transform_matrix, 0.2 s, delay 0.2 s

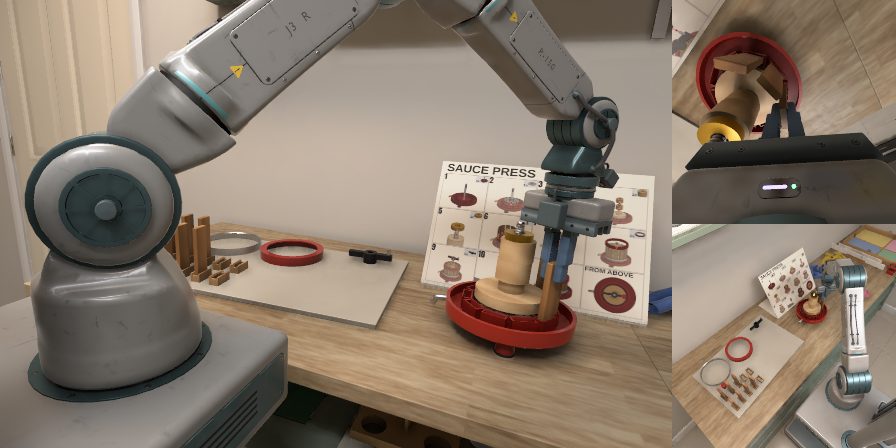R 478 -418 133, 0 0 -100, -57 -82 0, 9. Base. Camera -193 -337 344, 89 38 -24, 41 -91 4
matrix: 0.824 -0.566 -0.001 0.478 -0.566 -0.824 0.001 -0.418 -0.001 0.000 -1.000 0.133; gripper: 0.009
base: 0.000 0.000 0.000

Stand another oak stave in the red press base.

matrix: 0.825 -0.566 -0.001 0.478 -0.566 -0.825 0.001 -0.418 -0.001 0.000 -1.000 0.133; gripper: 0.020
